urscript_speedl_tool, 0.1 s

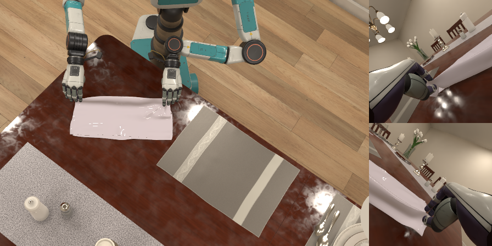R -231 1503 746, -1 87 -50, 0 -50 -87, 5, tips 12 25 122, 21 47 119, 4 44 122, -13 48 120, -28 50 106. L 107 1505 760, 0 87 -50, 1 50 87, 0, tips 18 -46 121, 21 -61 122, 4 -50 124, -12 -49 119, -28 -52 107. Camera 1557, 11 91 40, 99 -12 0

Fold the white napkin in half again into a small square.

speedl(in_tool([0.020, 0.064, -0.038, 0.02, 0.06, -0.18]), a=5) # right
rq_move(241) # right
set_thumb([0.000, 0.000, 0.000]) # right
set_index([0.000, 0.000, 0.000]) # right
set_middle([0.000, 0.000, 0.000]) # right
set_ring([0.000, 0.000, 0.000]) # right
set_little([0.000, 0.000, 0.000]) # right
speedl(in_tool([-0.009, 0.005, -0.005, 0.00, 0.00, 0.00]), a=5) # left
rq_move(255) # left
set_thumb([0.000, 0.000, 0.000]) # left
set_index([0.000, 0.000, 0.000]) # left
set_middle([0.000, 0.000, 0.000]) # left
set_ring([0.000, 0.000, 0.000]) # left
set_little([0.000, 0.000, 0.000]) # left
